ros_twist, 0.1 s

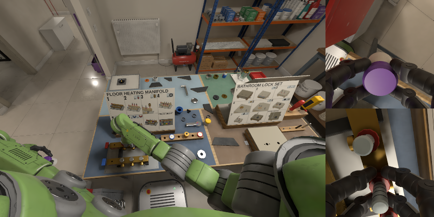R 395 161 92, 1 1 -100, 97 -23 1, 4, tips 18 -11 147, 18 9 147, -18 8 147, -18 -7 147. L 300 558 201, 0 0 -100, 86 51 0, 21, tips 18 19 145, 18 -18 145, -18 -17 145, -18 18 145. Base. Head -6 54. Camera 105 -4 844, 58 -6 -81, -10 -100 0

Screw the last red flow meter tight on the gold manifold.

right_twist: {linear: {x: 0.000, y: 0.000, z: 0.000}, angular: {x: -0.01, y: 0.00, z: -1.98}}
right_gripper: {position: 0.000}
right_thumb: {thumb_x: 0.000, thumb_y: 0.090, thumb_z: -0.057}
right_index: {index_x: 0.000, index_y: -0.125, index_z: -0.088}
right_middle: {middle_x: 0.000, middle_y: -0.124, middle_z: -0.094}
right_ring: {ring_x: 0.000, ring_y: 0.125, ring_z: -0.095}
left_twist: {linear: {x: 0.000, y: 0.000, z: 0.000}, angular: {x: 0.00, y: 0.00, z: 0.00}}
left_gripper: {position: 0.007}
left_thumb: {thumb_x: 0.000, thumb_y: 0.000, thumb_z: 0.000}
left_index: {index_x: 0.000, index_y: 0.000, index_z: 0.000}
left_middle: {middle_x: 0.000, middle_y: 0.000, middle_z: 0.000}
left_ring: {ring_x: 0.000, ring_y: 0.000, ring_z: 0.000}
cmd_vel: {linear: {x: 0.000, y: 0.000}, angular: {z: 0.00}}
head: {pan: 0.00, tilt: 0.00}
